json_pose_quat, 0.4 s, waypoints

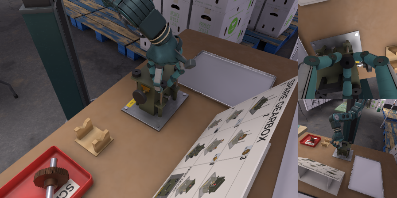R 256 -431 162, 0 0 -100, -100 0 0, 28, tips 0 -22 151, 19 11 152, -20 11 152. Base. Camera 120 -893 571, 14 69 -70, 98 -19 1
{"arm": {"position": [0.256, -0.431, 0.162], "rotation": [0.002, 0.707, -0.707, 0.002], "gripper": 0.028, "thumb": [0.000, -0.022, 0.151], "index": [0.019, 0.011, 0.152], "middle": [-0.020, 0.011, 0.152]}, "base": [0.000, 0.000, 0.000]}

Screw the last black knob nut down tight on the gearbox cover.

{"arm": {"gripper": 0.043, "thumb": [0.000, -0.029, 0.151], "index": [0.026, 0.015, 0.152], "middle": [-0.028, 0.016, 0.152]}}
